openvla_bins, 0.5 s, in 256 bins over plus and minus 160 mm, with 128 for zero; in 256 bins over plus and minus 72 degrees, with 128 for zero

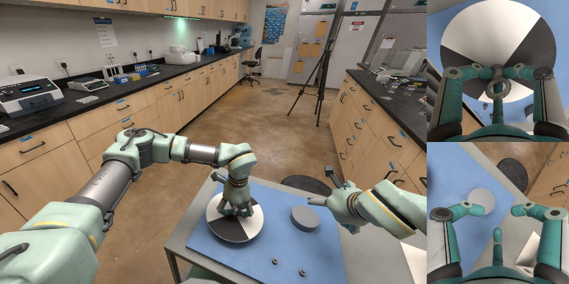R 344 184 517, 17 30 94, 98 7 -20, 49, tips 0 -33 134, 28 16 133, -28 16 133. L 74 245 615, 0 84 54, 13 -54 83, 19, tips 0 17 132, 15 -9 132, -15 -8 132. Base. Camera 600, 0 -84 -55

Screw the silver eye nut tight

128 128 128 128 128 128 89 128 128 128 128 128 128 128 128 128 128 128 128 128 211 182 7 128 128 128 128 128 128 128 128 128 128 128 128
